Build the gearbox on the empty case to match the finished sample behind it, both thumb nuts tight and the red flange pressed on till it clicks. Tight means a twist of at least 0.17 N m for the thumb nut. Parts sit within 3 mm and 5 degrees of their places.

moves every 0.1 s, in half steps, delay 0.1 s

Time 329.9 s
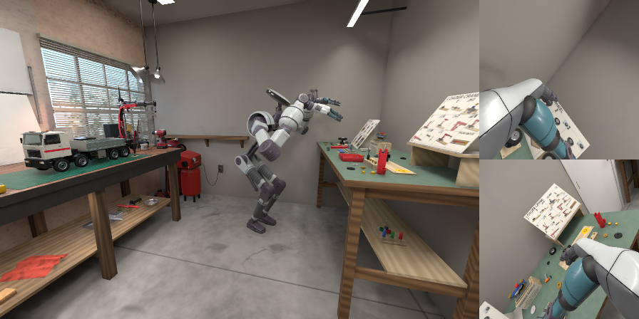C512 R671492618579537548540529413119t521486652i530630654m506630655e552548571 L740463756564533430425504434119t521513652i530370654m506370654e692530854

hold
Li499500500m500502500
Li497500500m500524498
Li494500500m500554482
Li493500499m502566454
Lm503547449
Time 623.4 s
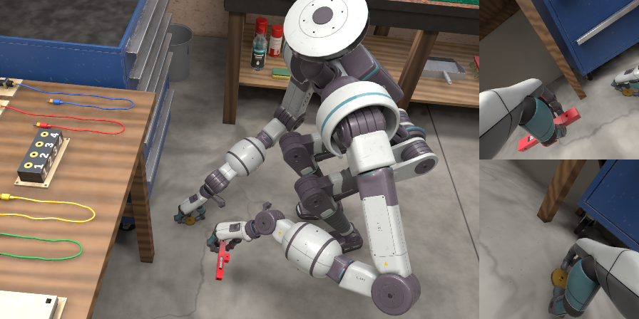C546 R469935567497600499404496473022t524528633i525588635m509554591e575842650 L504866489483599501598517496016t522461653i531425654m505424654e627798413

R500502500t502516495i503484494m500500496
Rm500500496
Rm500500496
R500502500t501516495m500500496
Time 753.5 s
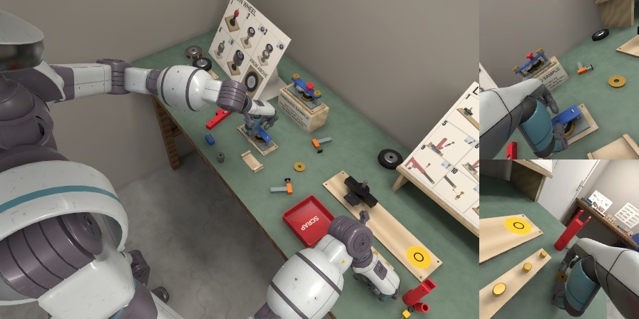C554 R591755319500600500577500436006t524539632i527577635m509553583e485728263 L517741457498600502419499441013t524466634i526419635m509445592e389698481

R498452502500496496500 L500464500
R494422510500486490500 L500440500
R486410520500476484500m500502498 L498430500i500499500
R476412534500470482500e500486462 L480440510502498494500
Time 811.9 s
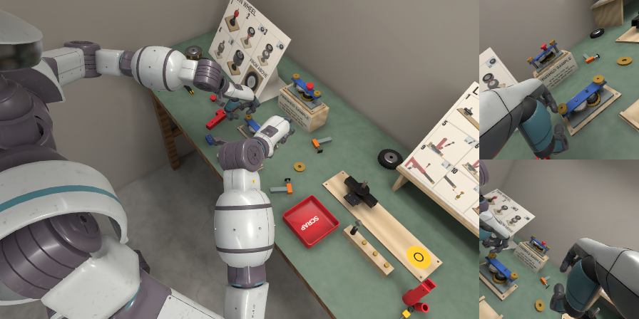C554 R528704413530589535558454567015t524533633i525584635m509554593e498722273 L500739474500600500411500455016t524467633i525416635m509446593e364686490

L528502464e532510496
L514500454
L506498456i501505499
L530496488i501505499
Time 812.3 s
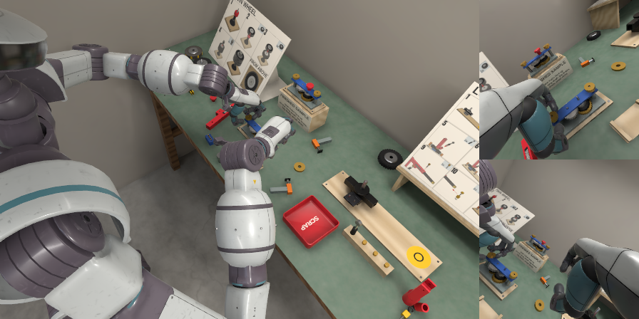C554 R529704413530589535559454567015t524533633i525584635m509554593e498722273 L505739467500600500411500455016t524467633i525415635m509446593e370689489

L558500524i500502500
L540502536i500499500
L500502530
L474500528
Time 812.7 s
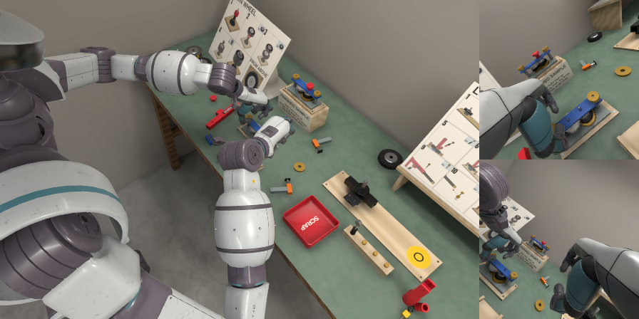C554 R529704413530589535559454567015t524533633i525584635m509554593e498722273 L512739470499600500411499455016t526468633i526417635m509446593e377690487

L474500536t497499500
L484502546t494498500
L492504548t492497499
L472504518t494496498e466482510
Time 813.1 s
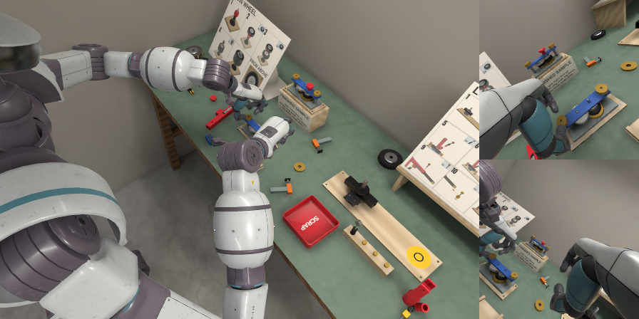C554 R528703412531589535558453567015t524533633i525584635m509554593e498722273 L507738476500600500411500455018t525470635i526417635m509446593e371688489

L446504482t499498499e448482508
L462498466t502500500
L500496466
L524500468
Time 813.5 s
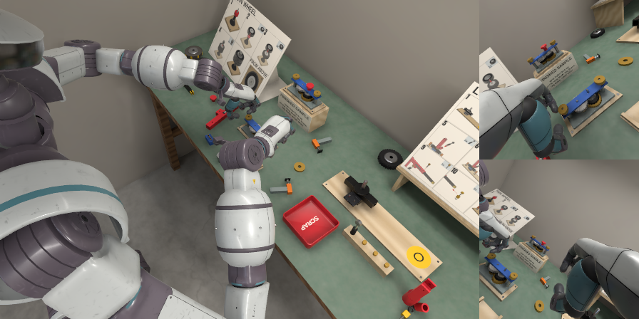C554 R528704413530589535558454567015t524533633i525584635m509554593e499722274 L501738474500600500411501455015t523466633i526416635m509446593e364686490

L526504464
L512504458i501505499
L506500458i501506499
L528498488
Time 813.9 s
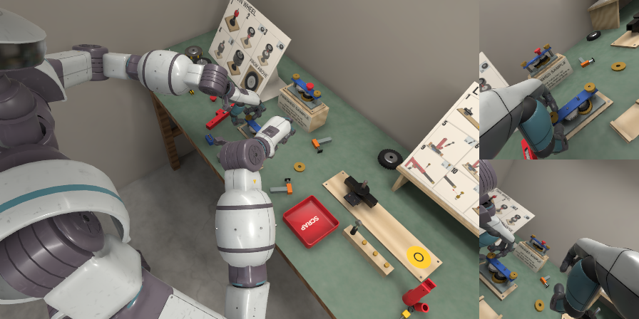C554 R529704413530589535559454567015t524533633i525584635m509554593e498722273 L505739467500600500411500455015t524467633i526416635m509446593e370690488

L556500522
L538502536i499499500
L500502530
L474500528i500499500e470482514
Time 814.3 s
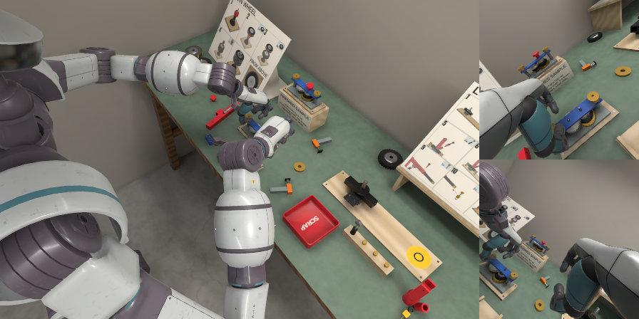C554 R529704413530589535559454567015t524533633i525584635m509554593e498722273 L512739470500600500411499455015t526468633i526418635m509446593e376691487

L474500536
L484502546t494498499
L492504550t493497498
L470506520t493496498
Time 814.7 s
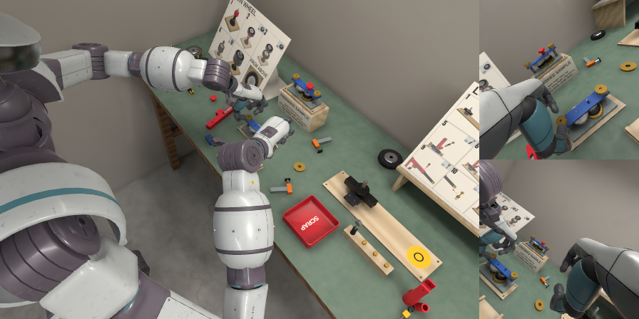C554 R528703412531589535558453567015t524533633i525584635m509554593e498722273 L507738476500600500411500455018t527470635i526417635m509446593e372688489

L448504484
L462498466t501500500
L500494468
L524500468
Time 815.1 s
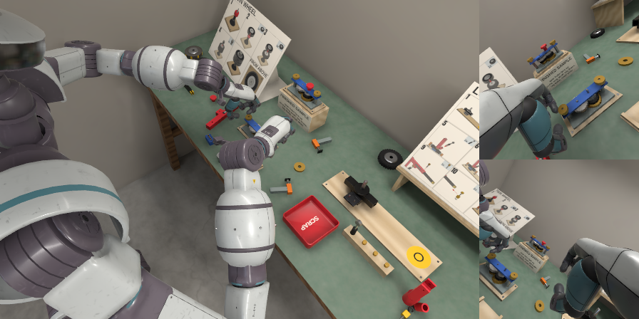C554 R528704413530589535558454567015t524533633i525584635m509554593e499722274 L501738474500600500411500455015t523466633i525416635m509446593e364686490

L526504464
L514504454
L502502458i501505498
L508498486i501504498e514500500
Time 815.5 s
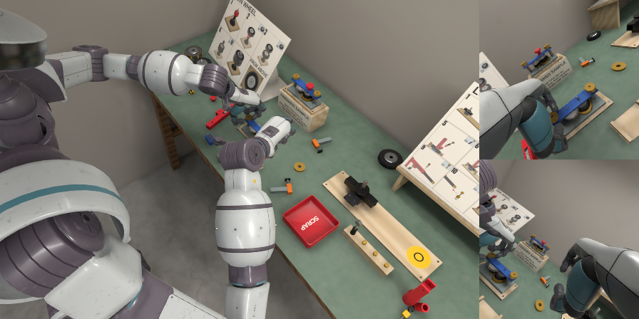C554 R529705413530589535559454567015t524533633i525584635m509554593e498722273 L505739467500600500411500455016t524467633i525415636m509446593e370690488

L520498518i500502499
L516500536i500500501
L502504534500498500500i500499501
L492502522500484500500i500499501
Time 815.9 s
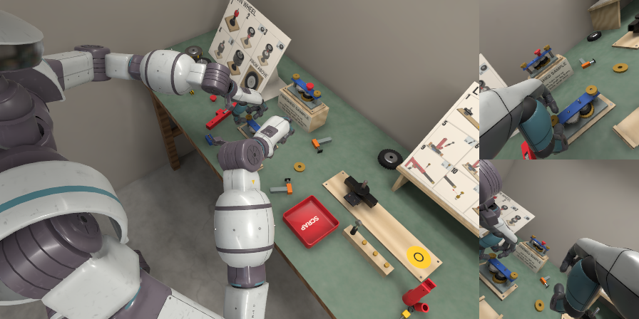C554 R529704413530589535559454567015t524533633i525584635m509554593e498722273 L507739471500600500411500455014t524467633i526418635m509445593e372689488

L494500504500470500500
L498498496500462500500
L500500498502460500500
L500500500502460500500e528522484
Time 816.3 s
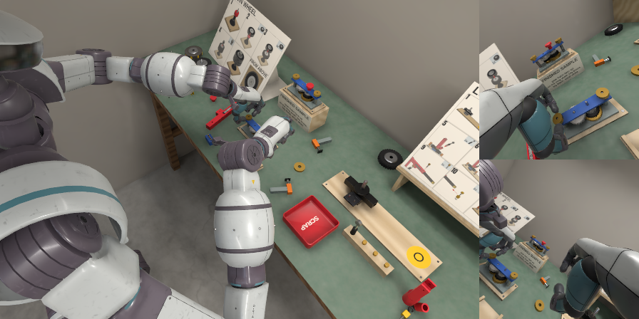C554 R528704413530589535559454567015t524533633i525584635m509554593e498722273 L506739472500600499422500437015t524467633i526417635m509446593e373692487

L500502498502460502500
L500500498502460502500
L498500496500458502500
L500500496500458500500
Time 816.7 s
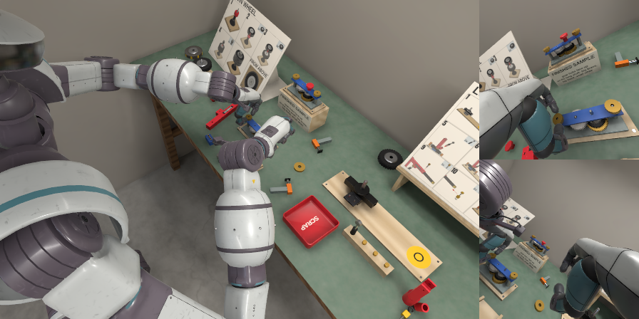C554 R529704413530589535559454567015t524533633i525584635m509554593e498722274 L506739472500600500443500418015t524467633i526417635m509445593e379697483

L500500498502460502500e540518478
L500500498502460502500
L500498498502460502500
L500502498502460502500
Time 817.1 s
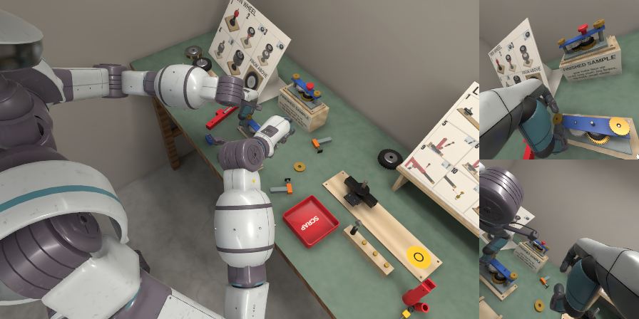C554 R529704413530589535559454567015t524533633i525584635m509554593e498722273 L506739472500600499471499404015t524467633i526417635m509445593e388702477

L500500498502462502500
L502500498502474502500
hold
L500500500
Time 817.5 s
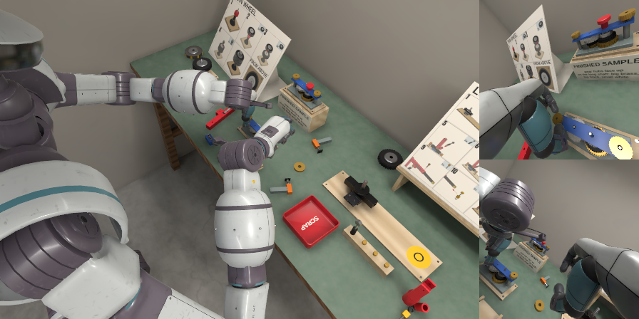C554 R529704413530589535559454567015t524533633i525584635m509554593e498722273 L506739471500600500489500401015t524467633i526417635m509445593e393705474

hold
hold
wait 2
L502498498
hold
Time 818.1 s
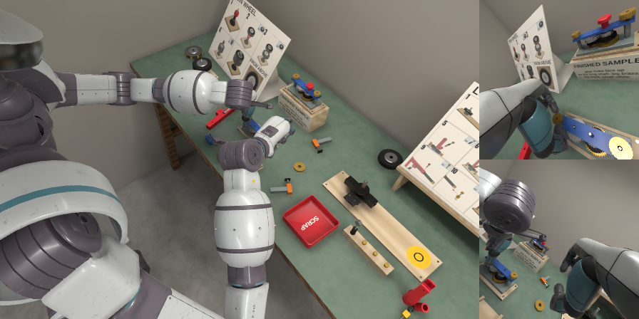C554 R529704413530589535559454567015t524533633i525584635m509554593e498722273 L506739472499600500489500401015t524467633i526417635m509446593e393705474

hold
hold
L498500502500500498500
L496500504
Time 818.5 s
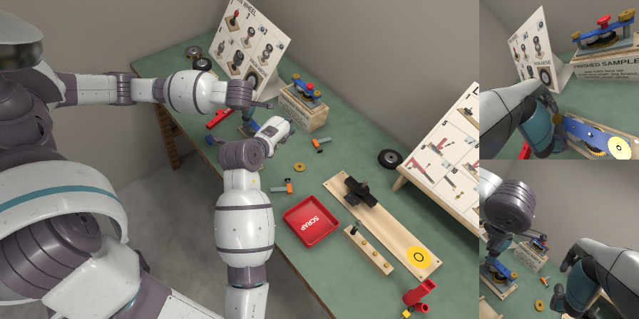C554 R529704413530589535559454567015t524533633i525584635m509554593e498722273 L506739471499600500489500401015t524467633i526417635m509445593e394705473

hold
hold
hold
L502502500500498500500t501499500i500502500
Lt500495500i500505500
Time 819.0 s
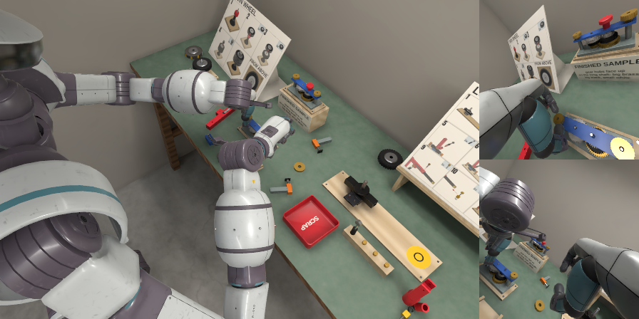C554 R529704413530589535559454567015t524533633i525584635m509554593e498722273 L505739472500600500489500401015t524467633i526417635m509445593e393705474

Lt500492500i501508500
L500500500t500490500i501505500
Lt500503500i500501500
Lt501496497i501507496m500500498
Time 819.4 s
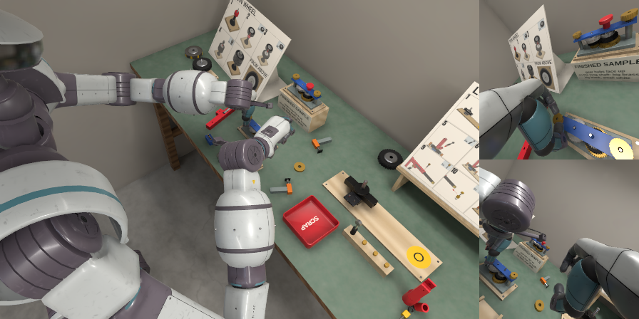C554 R529704413530589535559454567015t524533633i525584635m509554593e498722273 L506739472500600500490500400008t524462634i526422636m509446593e393705473

L500502502498502500500t502488493i503515492m500501496e498494508
L500500500498516500500t502481490i504519489
L500498500500530500500m500500496
L500498500500540500500t501480491i503520490m500500496
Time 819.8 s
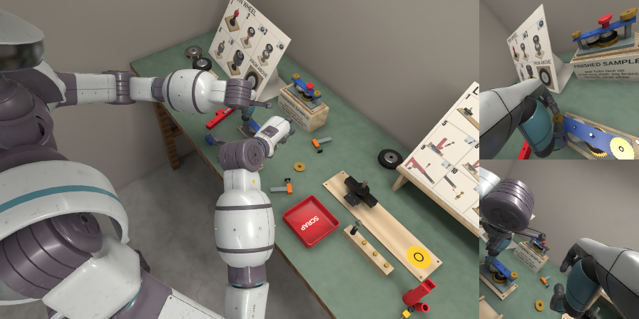C554 R529704413530589535559454567015t524533633i525584635m509554593e498722273 L505739472500600500484500401007t525462632i527424635m509446589e390704476

L500498502500542498500m500500496
L500500502500542498500t501480491m500500496
L500500500500538498500i504520489m500500496
L500500500500524500500e476482518
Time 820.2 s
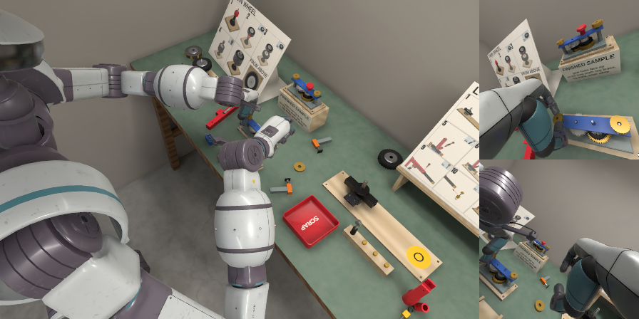C554 R529704413530589535559454567015t524533633i525584635m509554593e498722273 L506739472500600500460500409007t525462633i526424635m509446584e384701479

Lm500500497
hold
Lm500499498
L500500500500504500500
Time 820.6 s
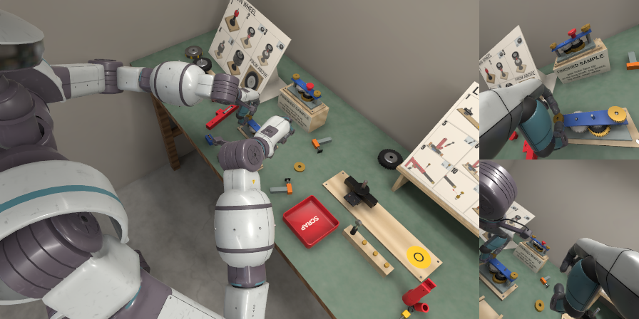C554 R529704413530589535559454567015t524533633i525584635m509554593e498722273 L506739472500600500451500413007t526462633i528424636m509446580e382698482

L498500500500512500500m500498498
L498500502500520500500
L498500502500524498500
L498500502500524498500
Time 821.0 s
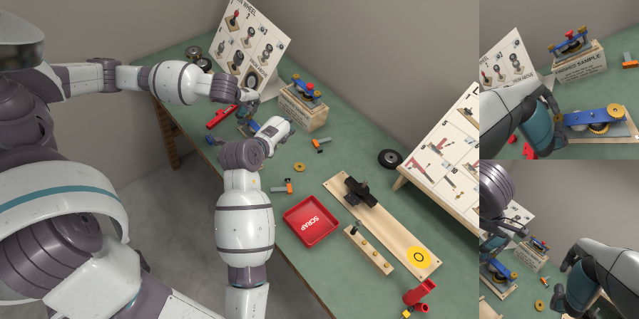C554 R529704413530589535559454567015t524533633i525584635m509554593e498722273 L506739472500600500445500417008t526462633i528424636m509444578e380697483

L498500502500518500500
hold
hold
Lt499485493i502516491
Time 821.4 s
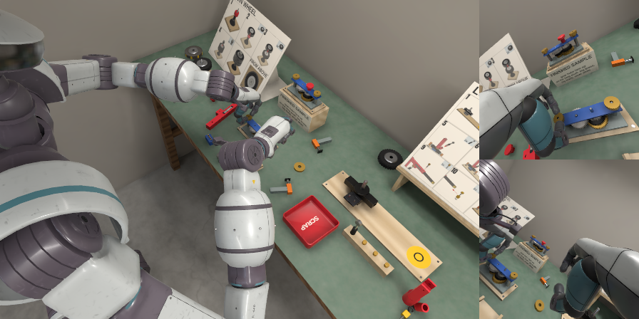C554 R529704413530589535559454567015t524533633i525584635m509554593e498722273 L506739473500600500436500423008t527462633i528423636m509444578e377695484

Lt500495498i501506498
Lt500501500i501500500
Li500499500
Lt500501500
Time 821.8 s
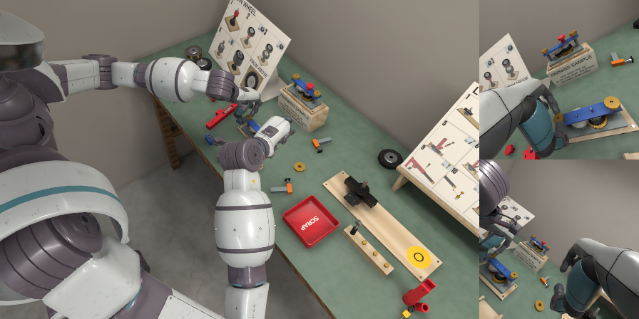C554 R529704413530589535559454567015t524533633i525584635m509554593e498722273 L505739473500600500436500423010t527463633i528422636m509444578e377695484

Li500500499
Lt500503500i500498499
hold
Lt500503500i500498500
Lt499500500i499498500m500501503
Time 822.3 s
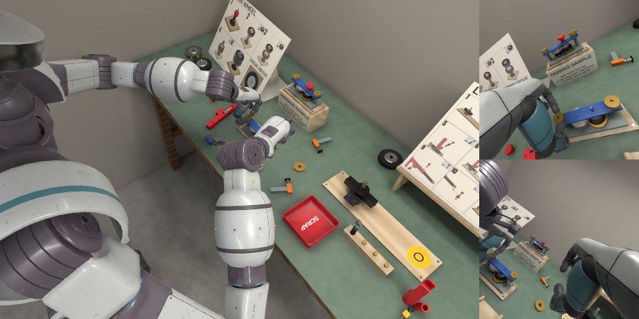C554 R529704413530589535559454567015t524533633i525584635m509554593e498722273 L505739473500600500435500424014t527466633i528419635m509444578e377695484

Lt498499500i499499500m500501507
Lm500500507
Lt498499500i499500500m500500507
Lm500500507
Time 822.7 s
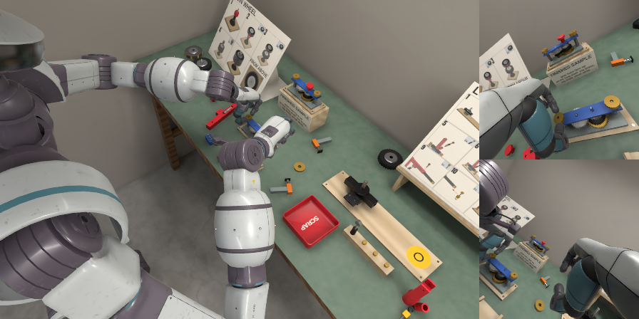C554 R529704413530589535559454567015t524533633i525584635m509554593e498722273 L505739473500600500435500424014t525466633i527418635m509444585e377695484

L500496500m500501506
L500476500
L500452500t500502500i500498500m500501502
L498432502t500503500e506474514
